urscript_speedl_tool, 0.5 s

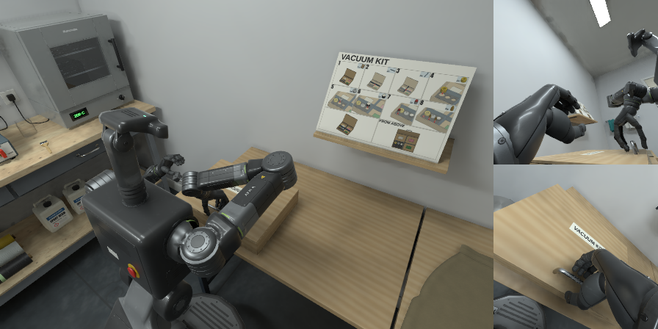R -183 803 771, -6 99 -8, 58 10 81, 42, tips 15 19 124, 21 76 125, 4 75 125, -12 76 122, -28 78 109. L -357 745 977, 81 0 -58, -18 95 -26, 31, tips 15 -24 124, 21 -70 125, 4 -69 125, -12 -70 121, -27 -73 109. Base. Camera 903, -3 60 80, 100 6 0

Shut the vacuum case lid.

speedl(in_tool([0.000, -0.005, -0.024, 0.00, 0.00, 0.00]), a=5) # right
rq_move(144) # right
set_thumb([0.000, 0.000, 0.000]) # right
set_index([0.000, -0.002, 0.000]) # right
set_middle([0.000, 0.000, 0.000]) # right
set_ring([0.000, 0.000, 0.000]) # right
set_little([0.000, 0.000, 0.000]) # right
speedl(in_tool([0.000, 0.000, 0.000, 0.00, 0.00, 0.00]), a=5) # left
rq_move(173) # left
set_thumb([0.000, 0.000, 0.000]) # left
set_index([0.000, 0.000, 0.000]) # left
set_middle([0.000, 0.000, 0.000]) # left
set_ring([0.000, 0.000, 0.000]) # left
set_little([0.000, 0.000, 0.000]) # left
set_base([0.000, 0.000, 0.000])
